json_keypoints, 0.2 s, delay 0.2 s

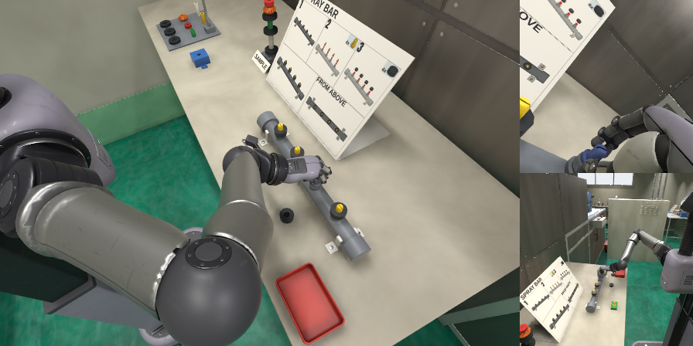R 488 -241 95, 39 -8 -92, 80 -46 38, 11, tips 13 26 105, 20 50 106, 5 50 105, -8 34 55. Base. Camera 231 -478 629, 25 50 -83, 83 -55 -8
{"arm": {"points": [441.1, -231.6, 205.5, 475.4, -233.7, 89.5, 500.4, -248.2, 101.3], "thumb": [12.8, 26.4, 104.7], "index": [20.2, 50.5, 105.6], "middle": [5.2, 49.9, 105.0], "ring": [-7.9, 33.8, 55.4]}, "base": [0.0, 0.0, 0.000]}

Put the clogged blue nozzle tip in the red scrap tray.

{"arm": {"points": [440.4, -229.5, 228.2, 480.0, -235.6, 114.6, 495.4, -245.7, 122.3], "thumb": [13.7, 39.9, 100.0], "index": [19.1, 45.5, 103.1], "middle": [5.2, 43.0, 102.1], "ring": [-8.0, 33.8, 53.4]}}
